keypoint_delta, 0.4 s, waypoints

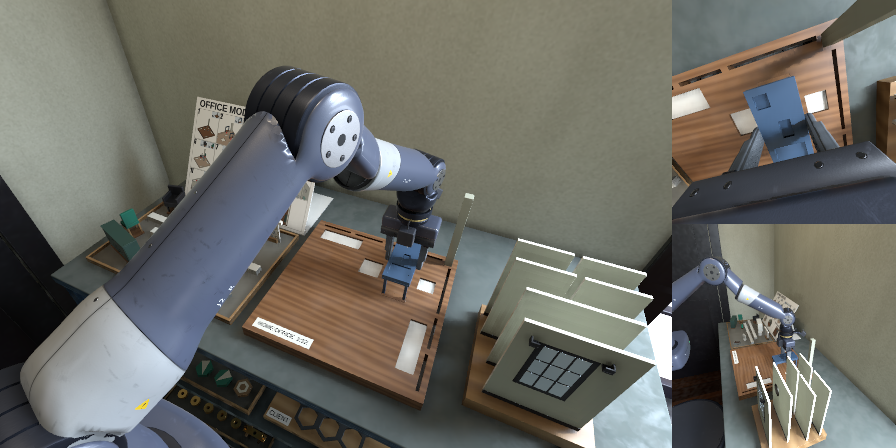R 157 567 550, 0 100 0, 92 0 -40, 60. Base. Camera 660, 1 65 76, 100 -1 0

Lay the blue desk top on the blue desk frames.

R500503501486499503512500493 B500499500
